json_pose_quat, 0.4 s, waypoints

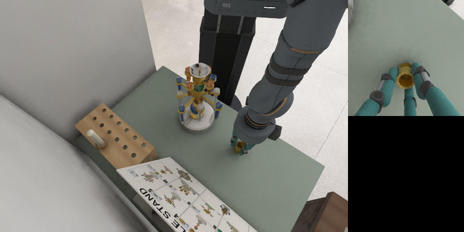R 504 99 36, 0 0 -100, -75 67 0, 31. Base. Camera 792 -33 706, -48 -17 -86, -21 97 -7
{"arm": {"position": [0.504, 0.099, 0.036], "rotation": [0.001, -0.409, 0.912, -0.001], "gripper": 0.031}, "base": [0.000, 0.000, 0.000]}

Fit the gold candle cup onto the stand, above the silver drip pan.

{"arm": {"position": [0.504, 0.099, 0.044], "gripper": 0.029}}
